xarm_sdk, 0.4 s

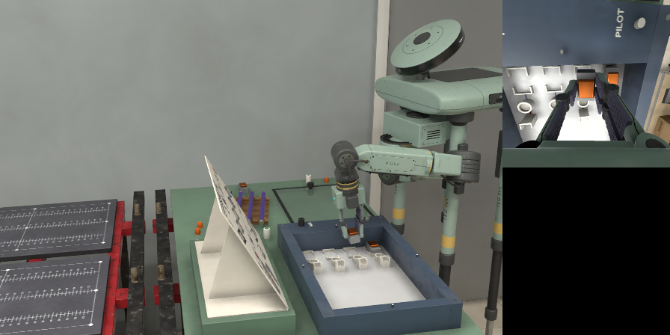R 562 236 900, -17 -5 -98, -95 27 15, 30. Base. Camera 1518 1678 1675, -38 -87 -32, -91 41 -2
arm.set_servo_cartesian([562.5, 235.9, 899.8, 171.3, -5.6, -105.3])
arm.set_gripper_position(209)
base.move(0.0, 0.0, 0.0)

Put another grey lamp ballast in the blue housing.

arm.set_servo_cartesian([563.1, 237.2, 877.1, 171.4, -5.4, -105.3])
arm.set_gripper_position(2)
base.move(-0.1, 0.1, 0.0)
